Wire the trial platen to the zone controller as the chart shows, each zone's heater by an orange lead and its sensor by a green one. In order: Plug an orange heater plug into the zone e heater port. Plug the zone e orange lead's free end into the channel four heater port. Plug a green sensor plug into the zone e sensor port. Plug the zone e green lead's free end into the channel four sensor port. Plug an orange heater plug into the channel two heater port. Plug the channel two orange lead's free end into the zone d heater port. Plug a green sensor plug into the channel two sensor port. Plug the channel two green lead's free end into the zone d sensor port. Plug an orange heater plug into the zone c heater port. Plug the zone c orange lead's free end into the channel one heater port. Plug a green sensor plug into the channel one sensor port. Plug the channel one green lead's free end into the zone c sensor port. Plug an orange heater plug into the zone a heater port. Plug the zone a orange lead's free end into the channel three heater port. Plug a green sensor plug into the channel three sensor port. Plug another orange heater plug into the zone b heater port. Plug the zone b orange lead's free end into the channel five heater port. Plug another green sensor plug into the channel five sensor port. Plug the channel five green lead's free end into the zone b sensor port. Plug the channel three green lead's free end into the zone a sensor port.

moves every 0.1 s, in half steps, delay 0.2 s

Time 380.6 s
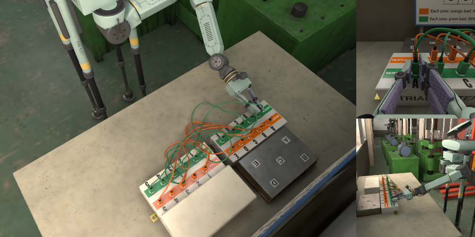C559 R578729402558520421420500440013e511676524

R501502502501500502500
R501496502
hold
hold
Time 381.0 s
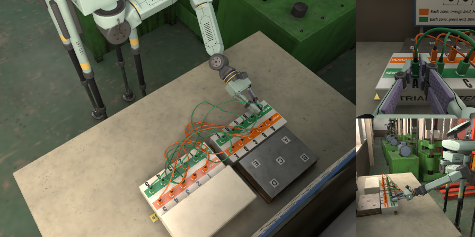C559 R578729402558520421420500440013e511676525

R499498503500500500514
R499498503500500500508
hold
R499502498
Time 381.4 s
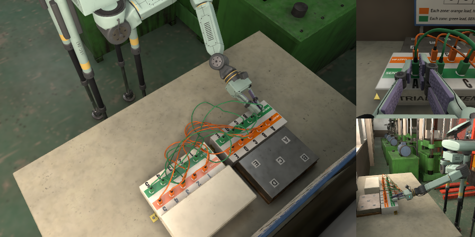C559 R578729402558521421420500441014e511675524

hold
hold
hold
hold
